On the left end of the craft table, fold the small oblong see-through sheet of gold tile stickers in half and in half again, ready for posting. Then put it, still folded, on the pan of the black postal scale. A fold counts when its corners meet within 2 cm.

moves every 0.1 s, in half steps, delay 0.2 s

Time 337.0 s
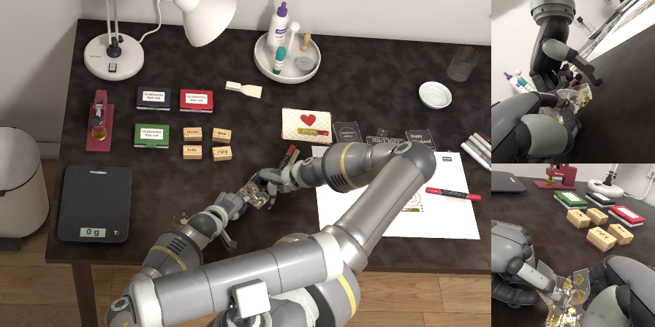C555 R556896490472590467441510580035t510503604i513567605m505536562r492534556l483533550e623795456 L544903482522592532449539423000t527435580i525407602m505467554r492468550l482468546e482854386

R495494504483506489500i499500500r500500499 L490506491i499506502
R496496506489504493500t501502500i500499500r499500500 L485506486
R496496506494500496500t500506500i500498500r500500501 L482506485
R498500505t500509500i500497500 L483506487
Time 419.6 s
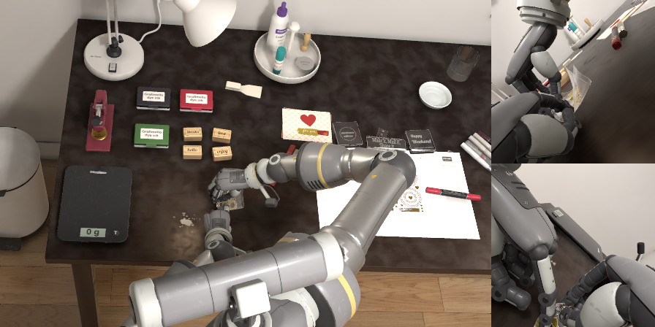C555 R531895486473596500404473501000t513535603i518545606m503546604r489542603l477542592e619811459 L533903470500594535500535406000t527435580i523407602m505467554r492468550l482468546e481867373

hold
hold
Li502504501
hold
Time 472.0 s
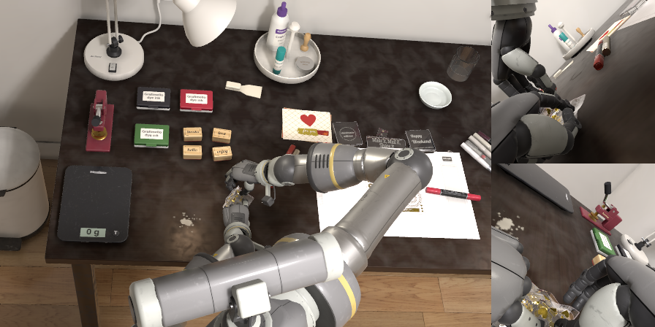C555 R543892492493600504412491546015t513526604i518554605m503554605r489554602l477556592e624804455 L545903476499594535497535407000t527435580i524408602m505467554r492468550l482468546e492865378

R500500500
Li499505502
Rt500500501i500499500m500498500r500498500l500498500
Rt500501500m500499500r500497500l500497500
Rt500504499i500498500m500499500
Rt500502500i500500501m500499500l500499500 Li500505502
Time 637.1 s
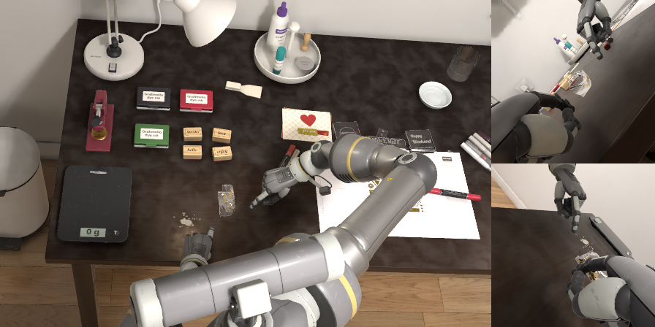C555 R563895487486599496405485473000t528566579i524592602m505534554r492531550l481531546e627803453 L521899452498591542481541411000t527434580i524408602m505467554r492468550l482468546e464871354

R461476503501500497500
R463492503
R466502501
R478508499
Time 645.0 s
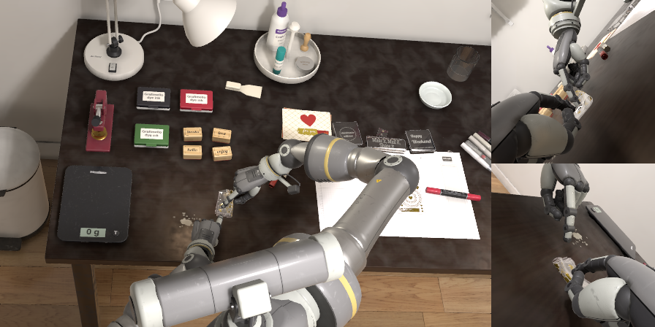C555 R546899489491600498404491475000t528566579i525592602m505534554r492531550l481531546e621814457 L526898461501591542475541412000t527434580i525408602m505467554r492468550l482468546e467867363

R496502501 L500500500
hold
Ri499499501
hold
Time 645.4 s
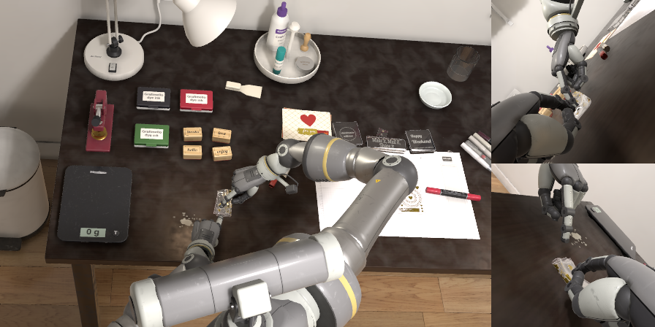C555 R545899489491600498404491475000t528566579i524592602m505534554r492531550l481531546e620814457 L526898461501591542475541412000t527434580i525408602m505467554r492468550l482468546e467867363

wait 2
L513496512
Ri500499500 L526492525
L527494529
L521500522
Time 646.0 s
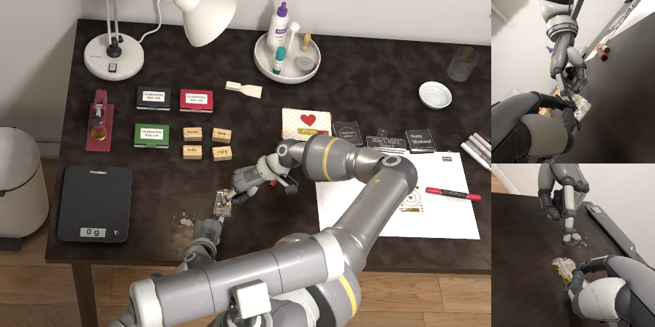C555 R545899489491600498404491475000t528566579i524592602m505534554r492531550l481531546e620814457 L530897464501591542475541412000t527434580i525408602m505467554r492468550l482468546e470867366

L514506514
Ri500499501 L509512507
L505514502e505502502
L506514500e504502501
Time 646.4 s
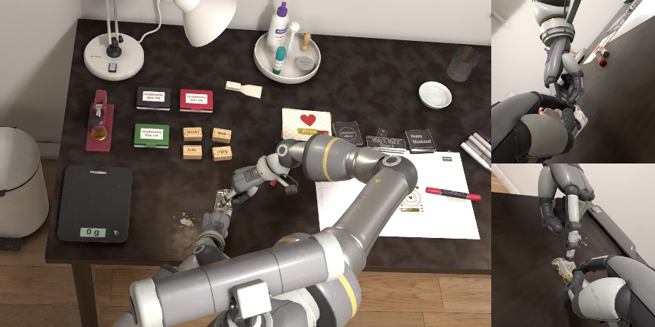C555 R545899489491600498404491475000t528566579i524593602m505534554r492531550l481531546e620814457 L532898467501591542475540412000t527434580i525408602m505467554r492468550l482468546e474867369

L506514500e508504499
L508514499e510504499
L506514500
Ri500499500 L504514501
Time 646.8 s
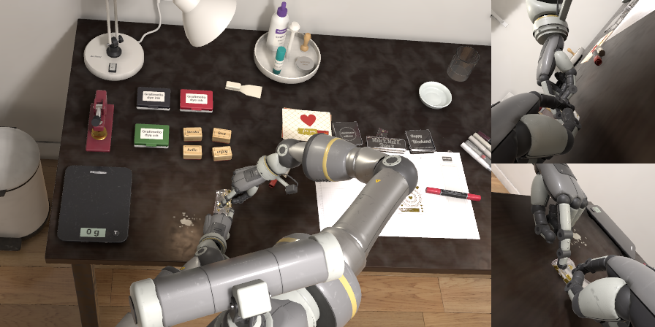C555 R545899489491600498404491475000t528566579i524592602m505534554r492531550l481531546e620814457 L534901467501591542475541412000t527434580i525406601m505467554r492468550l482468546e475867369

L502512499i499503501
L502510499
hold
Li500504501
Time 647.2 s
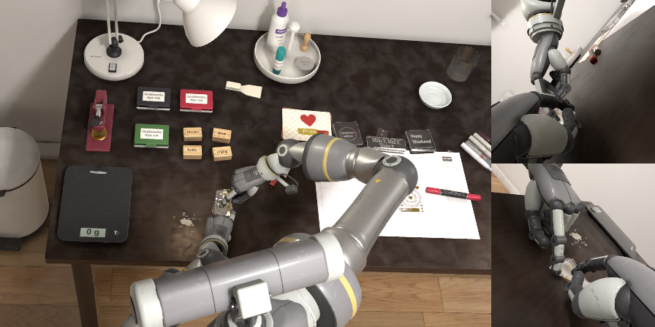C555 R545899489491600498404491475000t528566579i525592602m505534554r492531550l481531546e620814457 L535903467501591542475541412000t527434580i524406601m505467554r492468550l482468546e477868368

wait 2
L498496501
L498490501i500504501
Ri499499500 L496490501
L494492502
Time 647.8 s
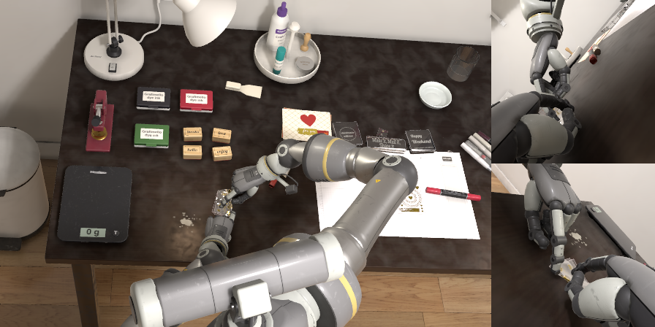C555 R545899489491600498404491475000t528566579i525592602m505534554r492531550l481531546e620814457 L534902467501591542475541412000t527434580i524410602m505467554r492468550l482468546e476868368

L492496501i500499500
L492502501i500498500
L496506501i500498500
L501508502
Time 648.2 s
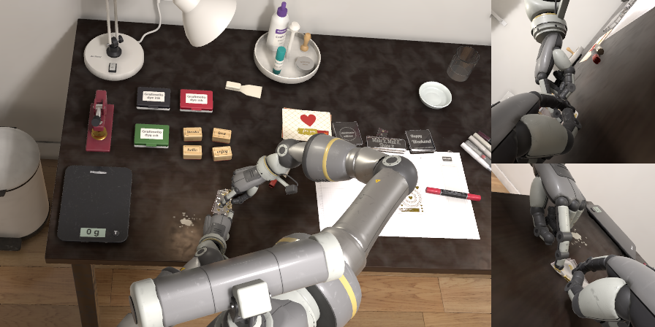C555 R545899489491600498404491475000t528566579i524592602m505534554r492531550l481531546e620814457 L533902467501591542475541412000t527434580i524409602m505467554r492468550l482468546e475868368

L503510501
Ri500500501 L502510499
hold
hold
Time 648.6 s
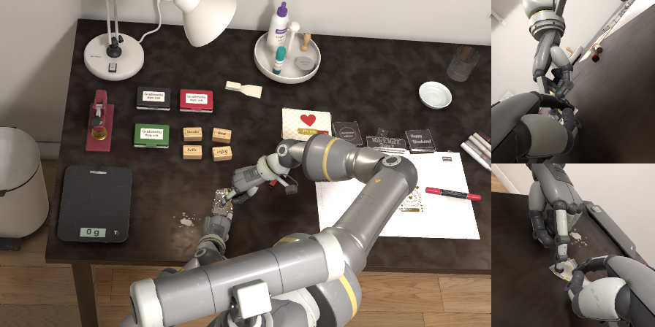C555 R545899489491600498404491475000t528566579i524593602m505534554r492531550l481531546e620814457 L533903467501591542475541412000t527434580i524406601m505467554r492468550l482468546e476868368

Ri500499500
Li501503501
Li501504501
R500496500
R503490501i501499500
R505484502 Li500504502
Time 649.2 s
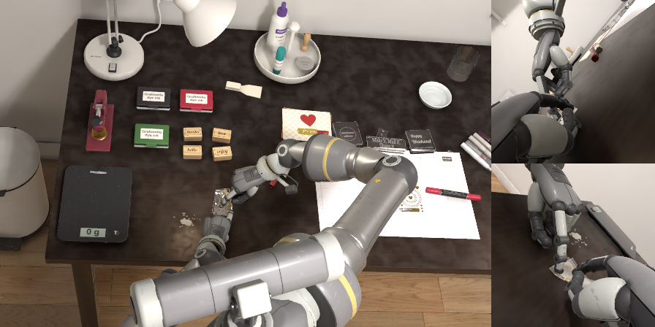C555 R546899489491600498404491475000t528566579i524592602m505534554r492531550l481531546e620814457 L533903467501591542475541412000t527434580i524406601m505467554r492468550l482468546e476868368

R511482500 Li500504502
R517486500 Li500505502
R521494499
R518502498
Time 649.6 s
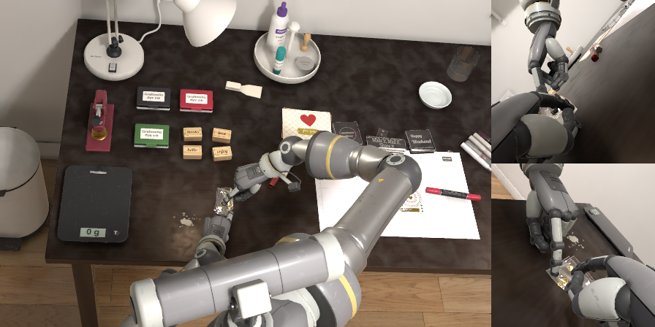C555 R548895489492600498404491475000t528566579i525592602m505534554r492531550l481531546e622811456 L533903467501591542475541412000t527434580i525407602m505467554r492468550l482468546e476868368

R515508499
R511514500 Li500505501
R506516500
R503516501
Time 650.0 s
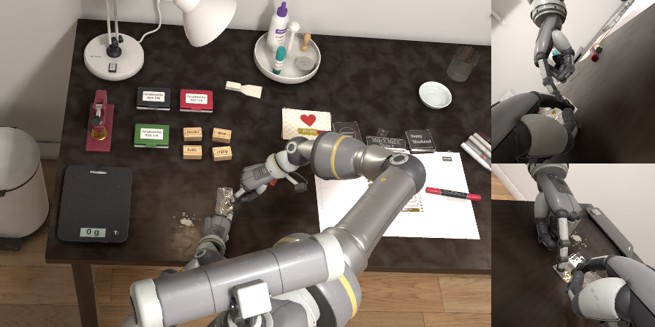C555 R551897489492600498404491475000t528566579i525592602m505534554r492531550l481531546e623810456 L533903467501591542475541412000t527434580i525407602m505467554r492468550l482468546e476868368

R503516501
Ri499500500 Li499504502
hold
Ri499499501
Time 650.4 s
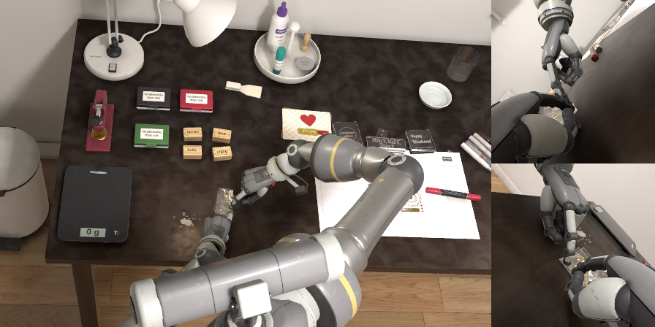C555 R552899489491600498404491475000t528566579i524593601m505534554r492531550l481531546e622811456 L533903467501591542475541412000t527434580i524408602m505467554r492468550l482468546e476868368

hold
Ri500498501
R498496501
R498488501i500497501
R499482504
R501480508
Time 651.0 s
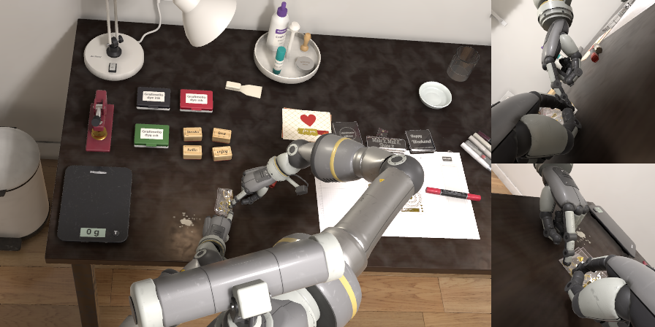C555 R552898489491600498404491475000t528566579i524592602m505534554r492531550l481531546e623811456 L533903467501591542475541412000t527434580i524408602m505467554r492468550l482468546e476868368

R498484513i500501500
R497490516
R498502511
R500512506
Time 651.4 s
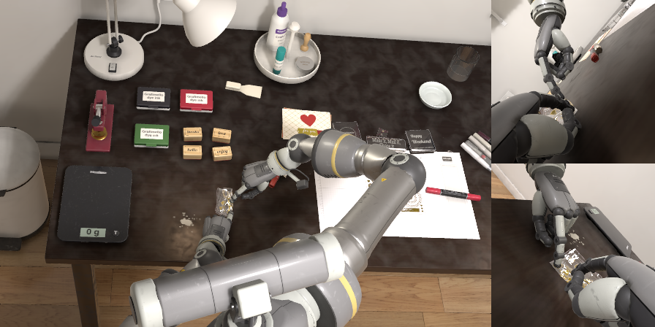C555 R551895491492600498404491475000t528566579i524592602m505534554r492531550l481531546e623810456 L533903467501591542475541412000t527434580i524408602m505467554r492468550l482468546e476868368

R501516504
R503518501
R502518499 Li500503501
R500516500
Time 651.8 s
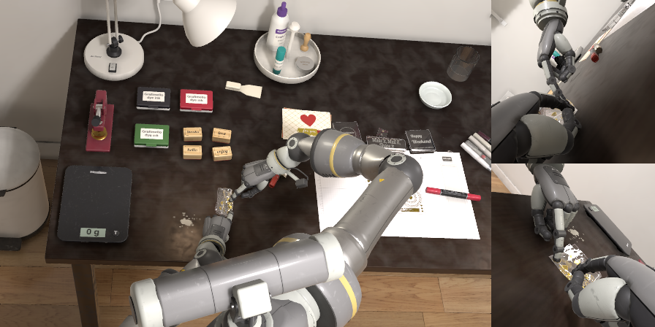C555 R552898492491600498404491475000t528566579i524593602m505534554r492531550l481531546e622812457 L533903467501591542475541412000t527434580i524408602m505467554r492468550l482468546e476868368

R500512500
Ri500498500
hold
R500504500i500497501
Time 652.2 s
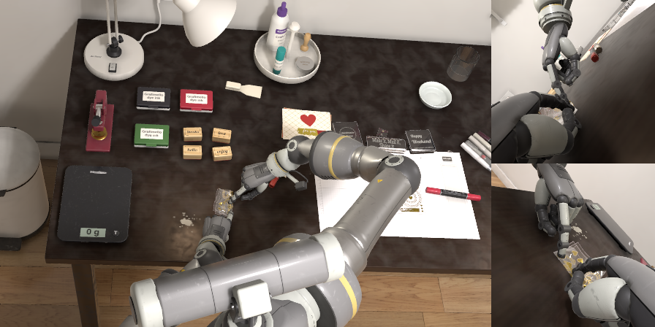C555 R552899492491600498404491475000t528566579i524594601m505534554r492531550l481531546e621813457 L533903467501591542475541412000t527434580i524408602m505467554r492468550l482468546e476868368

hold
Ri500496501 L500498500
Ri499496502 L500494500
Ri499495502 L499490496
L499488490i500502501
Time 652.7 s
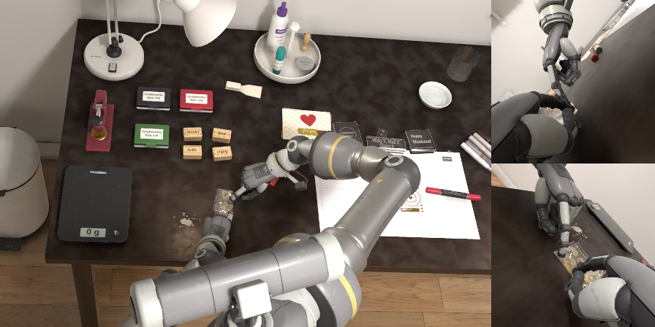C555 R552900492491600498404491475000t528566579i524594601m505534554r492531550l481531546e621813457 L533902467501591542475541412000t527434580i524409602m505467554r492468550l482468546e476868368

R500498500 L495486480
R500496500 L488486472i500499500
R502494499i500495502 L470490464i500498499e461500474
R500492500 L456496458e449498465
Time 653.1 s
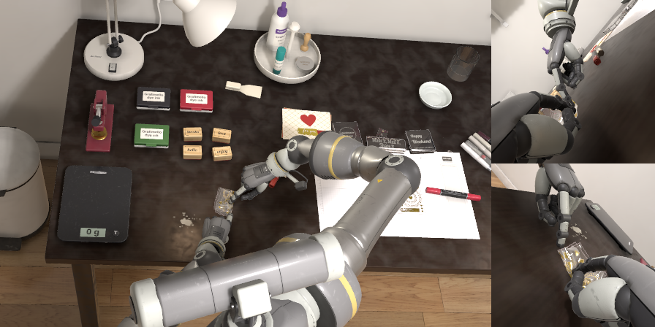C555 R552899492491600498404491475000t528566579i524591602m505534554r492531550l481531546e621813457 L531899462501591542475541412000t527434580i524410603m505467554r492468550l482468546e472869365

R501492502i500498501 L447500464i500498499e450496460
R501492502 L444500473e455492463
R500490500i500503499 L447500483500496500500e464492470
R499490498 L454502491500492500500
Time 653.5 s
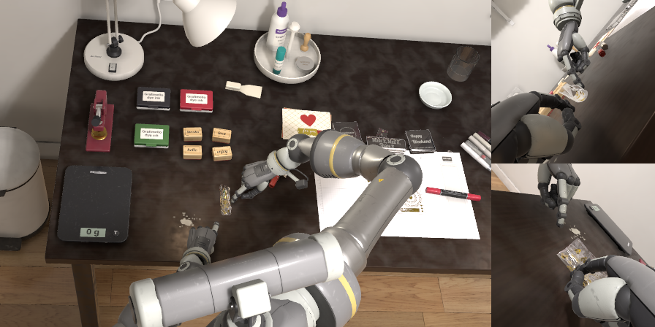C555 R552897492491600498404491475000t528566579i524589603m505534554r492531550l481531546e622812456 L521899455501591542475541412000t527434580i524408602m505467554r492468550l482468546e461868357

R500488500i500503499 L473502497
R500486500
R504486499
R506486500
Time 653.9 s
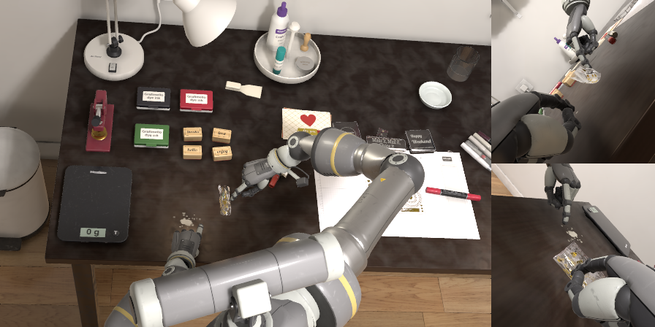C555 R552894492492600498404491475000t528566579i524592602m505534554r492531550l481531546e623810456 L514899454500591542478541411000t527434580i524408602m505467554r492468550l482468546e458867354

R512486498
R518488496
R530492494 L500500500
R538496493
